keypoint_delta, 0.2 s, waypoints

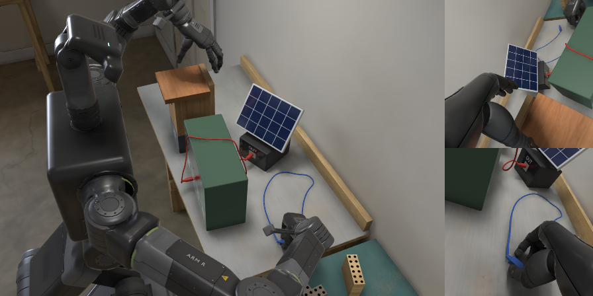R 174 1031 660, -15 99 2, 4 -1 100, 7, tips 15 31 124, 15 63 125, 6 43 71, -10 41 63, -22 40 57. L -73 719 1074, -8 99 6, -97 -9 24, 96, tips 15 12 123, 21 -106 124, 4 -106 125, -13 -107 122, -28 -104 102. Base. Camera 1049, 0 71 71, 100 0 0

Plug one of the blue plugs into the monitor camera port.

R487499501524503494524502503t500500500i500500500m500500502r500500501l501499502 L500500500 B500500500
